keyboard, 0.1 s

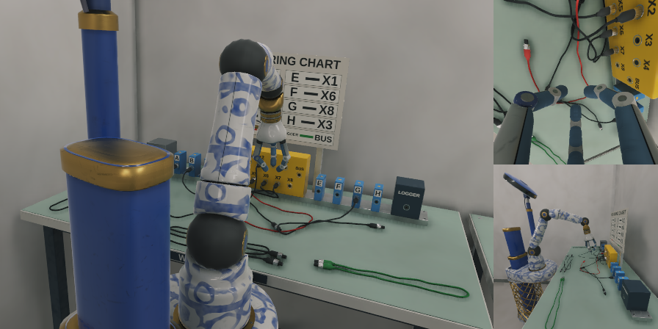R 100 379 1183, 12 98 18, 91 -18 37, 28, tips 0 -22 147, 19 11 146, -19 11 147. Base. Camera 545, 2 31 95, 100 -6 0

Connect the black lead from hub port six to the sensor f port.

> a2 s6 k2 q9 l1
